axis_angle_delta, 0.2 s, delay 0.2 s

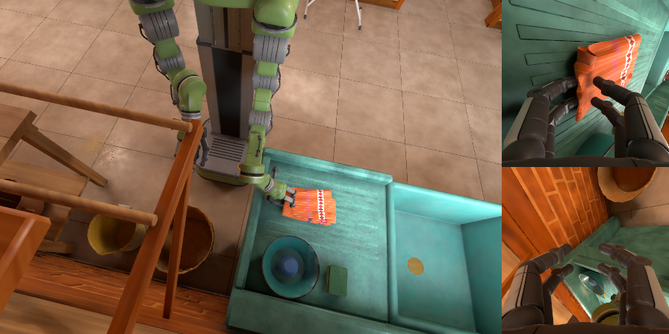R 499 30 199, 66 12 -74, -74 30 -61, 39, tips 19 -28 146, 18 28 146, -18 28 147, -18 -28 147. L 495 392 23, 2 64 -77, -1 77 64, 19, tips 18 18 147, 18 -17 146, -18 -17 146, -18 17 146. Camera 790 251 938, -40 -4 -91, -21 98 6

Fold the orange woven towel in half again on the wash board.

right position: 0.0 0.0 0.0; gripper: 3.9; thumb: 0.0 0.1 0.0; index: 0.0 0.0 0.0; middle: 0.0 -0.1 0.0; ring: 0.0 0.0 0.0
left position: 0.0 0.0 0.2; rotation: -0.61 0.79 0.04 0.1; gripper: 2.9; thumb: 0.0 0.4 0.0; index: 0.0 -0.7 0.1; middle: 0.0 -0.5 0.1; ring: 0.0 0.5 0.0
